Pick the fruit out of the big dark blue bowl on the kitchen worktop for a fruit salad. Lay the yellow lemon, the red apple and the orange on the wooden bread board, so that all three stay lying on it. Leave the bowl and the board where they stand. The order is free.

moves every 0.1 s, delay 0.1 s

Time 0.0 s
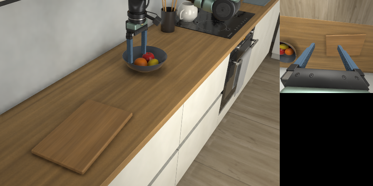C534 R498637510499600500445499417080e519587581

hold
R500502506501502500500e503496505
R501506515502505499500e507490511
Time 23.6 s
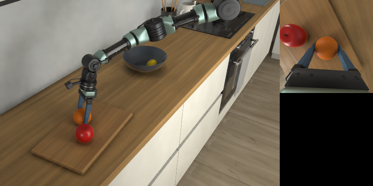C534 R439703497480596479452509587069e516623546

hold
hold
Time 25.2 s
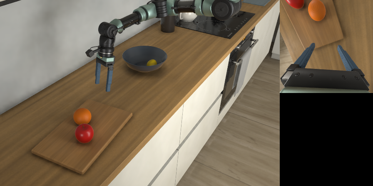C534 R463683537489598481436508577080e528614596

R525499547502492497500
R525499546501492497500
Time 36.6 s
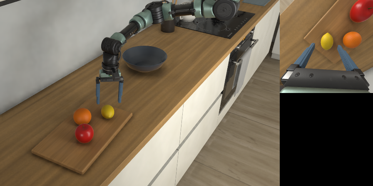C534 R469686509491599491404489475080e518612578

R510484503
R505493501
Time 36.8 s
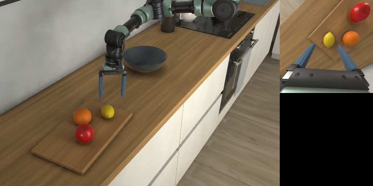C534 R472681510491599491404489475080e518610580

R501498500
hold
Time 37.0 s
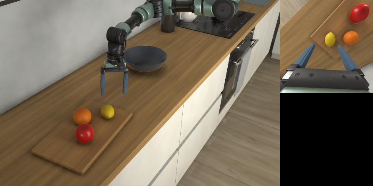C534 R472679510491599491404489475080e518609580

R500500500
hold
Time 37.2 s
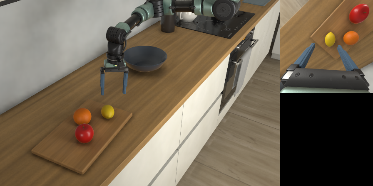C534 R472679510491599491404489475080e518609580

hold
hold
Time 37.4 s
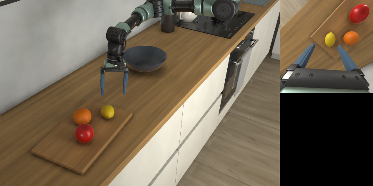C534 R472679510491599491404489475080e518609580

hold
hold
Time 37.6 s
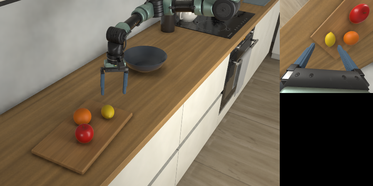C534 R472679510491599491404489475080e518609580

hold
hold
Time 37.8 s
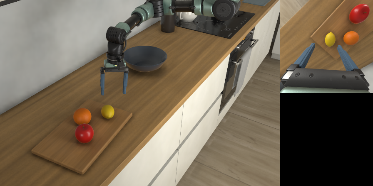C534 R472679510491599491404489475080e518609580

done
